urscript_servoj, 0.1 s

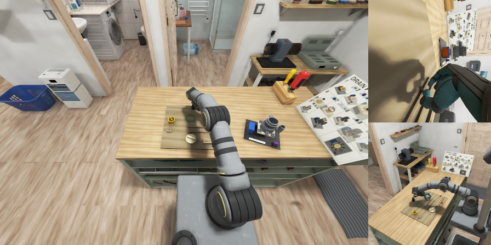R joints -10 65 4 55 149 -101 -81, 486 8 26, -56 3 -83, -5 -100 0, 4, tips 15 27 90, 15 50 91, 5 37 62. Torso joints 592. Base. Head 0 53. Camera 14 159 676, 60 0 -80, 0 -100 0
servoj([-0.1735, 1.1322, 0.0612, 0.9601, 2.5950, -1.7605, -1.4064])
rq_move(242)
set_thumb([0.015, 0.027, 0.090])
set_index([0.015, 0.050, 0.091])
set_middle([0.005, 0.037, 0.062])
set_torso([0.592])
set_base([0.000, 0.000, 0.0000])
set_head([-0.0011, 0.9236])

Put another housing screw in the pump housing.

servoj([-0.1734, 1.1503, 0.0648, 0.9663, 2.5947, -1.7411, -1.3917])
set_thumb([0.015, 0.027, 0.091])
set_index([0.015, 0.052, 0.092])
set_head([0.0012, 0.9238])
